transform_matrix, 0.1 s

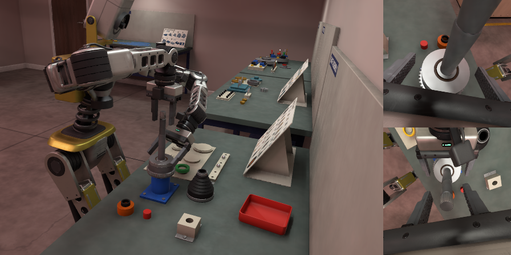R 349 -106 283, 0 0 -100, 98 -18 0, 56. L 350 -104 144, -31 -76 -58, -93 38 0, 110. Base. Camera 745 -1009 632, -29 89 -35, 94 33 7
right matrix: 0.176 0.984 -0.004 0.349 0.984 -0.176 -0.001 -0.106 -0.002 -0.004 -1.000 0.283; gripper: 0.056
left matrix: -0.219 -0.925 -0.310 0.350 -0.532 0.379 -0.757 -0.104 0.818 -0.001 -0.576 0.144; gripper: 0.110
base: 0.000 0.000 0.000

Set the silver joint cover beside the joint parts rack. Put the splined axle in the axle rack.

right matrix: 0.175 0.984 -0.004 0.349 0.984 -0.175 -0.001 -0.106 -0.002 -0.004 -1.000 0.283; gripper: 0.016
left gripper: 0.070
